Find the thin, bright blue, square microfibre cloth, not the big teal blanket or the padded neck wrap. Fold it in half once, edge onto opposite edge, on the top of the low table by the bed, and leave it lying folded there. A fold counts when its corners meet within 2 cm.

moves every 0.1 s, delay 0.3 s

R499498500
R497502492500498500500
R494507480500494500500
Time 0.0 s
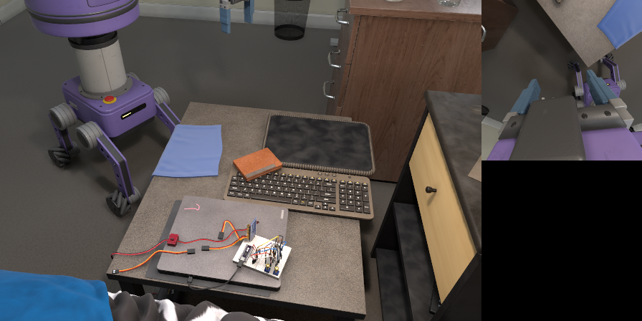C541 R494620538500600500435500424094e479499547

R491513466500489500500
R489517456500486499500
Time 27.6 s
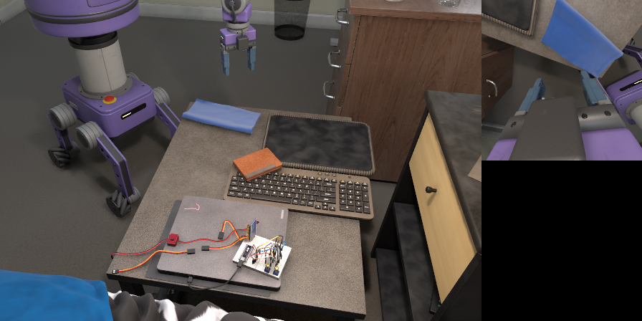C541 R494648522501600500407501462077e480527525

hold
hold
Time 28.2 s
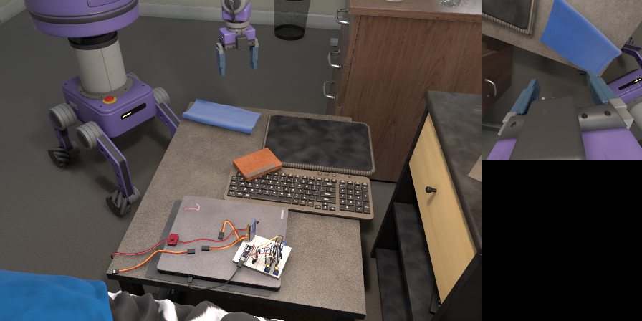C541 R494648522501600500407501463094e480526525

hold
hold
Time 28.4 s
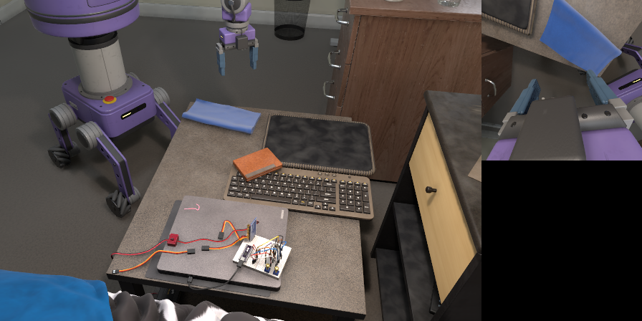C541 R494648522501600500407501463094e480526525

hold
hold
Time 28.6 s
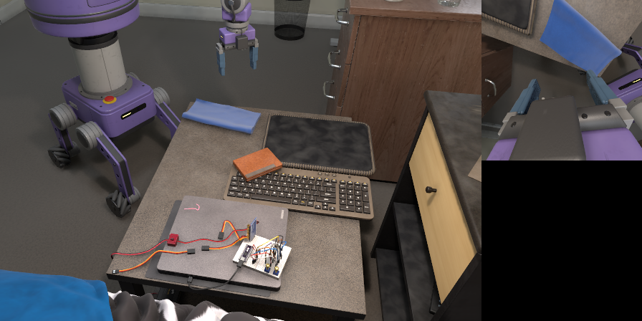C541 R494648522501600500407501463094e480526525

done
